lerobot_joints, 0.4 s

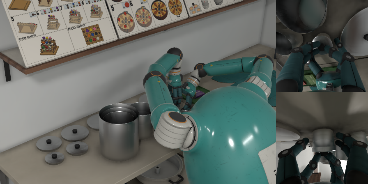R joints 67 86 -52 101 -43 55 10, 483 -217 28, 0 77 -64, -100 0 0, 72, tips 0 -45 145, 12 45 147, -12 45 147. L joints 128 -2 -78 39 -81 92 48, 482 -207 72, -7 2 -100, 94 -34 -7, 11, tips 0 15 145, 12 -12 146, -12 -14 146. Torso joints 367. Base. Camera -751 1185 1110, 64 -60 -47, -68 -73 1
{"right_j1.pos": 67.4, "right_j2.pos": 86.2, "right_j3.pos": -52.2, "right_j4.pos": 101.3, "right_j5.pos": -43.2, "right_j6.pos": 55.1, "right_j7.pos": 10.0, "right_grip.pos": 57, "right_thumb_x.pos": 0.0, "right_thumb_y.pos": -44.7, "right_thumb_z.pos": 145.4, "right_index_x.pos": 11.5, "right_index_y.pos": 44.5, "right_index_z.pos": 146.9, "right_middle_x.pos": -11.5, "right_middle_y.pos": 44.8, "right_middle_z.pos": 146.9, "left_j1.pos": 127.8, "left_j2.pos": -1.7, "left_j3.pos": -78.0, "left_j4.pos": 39.3, "left_j5.pos": -80.9, "left_j6.pos": 92.0, "left_j7.pos": 47.7, "left_grip.pos": 9, "left_thumb_x.pos": 0.0, "left_thumb_y.pos": 15.3, "left_thumb_z.pos": 144.8, "left_index_x.pos": 11.5, "left_index_y.pos": -12.3, "left_index_z.pos": 146.1, "left_middle_x.pos": -11.5, "left_middle_y.pos": -14.0, "left_middle_z.pos": 146.2, "t1.pos": 367.2, "forward.pos": 0.0, "left.pos": 0.0, "turn_left.pos": 0.0}

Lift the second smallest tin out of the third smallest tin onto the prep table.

{"right_j1.pos": 67.4, "right_j2.pos": 86.2, "right_j3.pos": -52.2, "right_j4.pos": 101.3, "right_j5.pos": -43.2, "right_j6.pos": 55.1, "right_j7.pos": 10.0, "right_grip.pos": 47, "right_thumb_x.pos": 0.0, "right_thumb_y.pos": -37.5, "right_thumb_z.pos": 145.4, "right_index_x.pos": 11.5, "right_index_y.pos": 38.5, "right_index_z.pos": 146.9, "right_middle_x.pos": -11.5, "right_middle_y.pos": 38.0, "right_middle_z.pos": 146.9, "left_j1.pos": 127.8, "left_j2.pos": -1.7, "left_j3.pos": -78.0, "left_j4.pos": 39.4, "left_j5.pos": -80.9, "left_j6.pos": 91.9, "left_j7.pos": 47.7, "left_grip.pos": 0, "left_thumb_x.pos": 0.0, "left_thumb_y.pos": 4.6, "left_thumb_z.pos": 140.7, "left_index_x.pos": 11.5, "left_index_y.pos": -4.4, "left_index_z.pos": 143.3, "left_middle_x.pos": -11.5, "left_middle_y.pos": -4.8, "left_middle_z.pos": 142.8, "t1.pos": 367.2, "forward.pos": 0.0, "left.pos": 0.0, "turn_left.pos": 0.0}
